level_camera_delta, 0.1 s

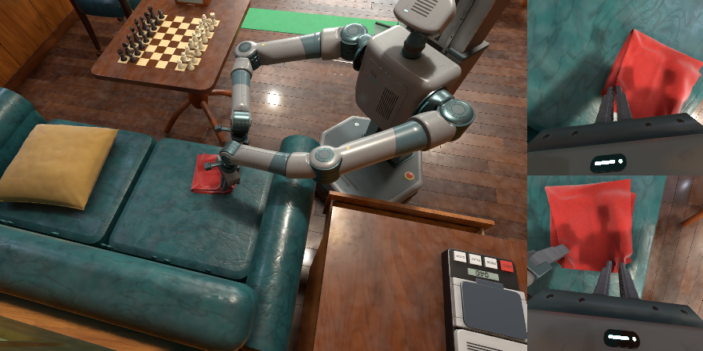R -176 1120 719, -19 98 -5, 23 9 97, 17. L -223 1132 588, -26 97 -4, -47 -9 88, 7. Camera 1604, -4 87 49, 100 5 0

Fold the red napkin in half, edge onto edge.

R500493500500500500500 L500500499500500500510
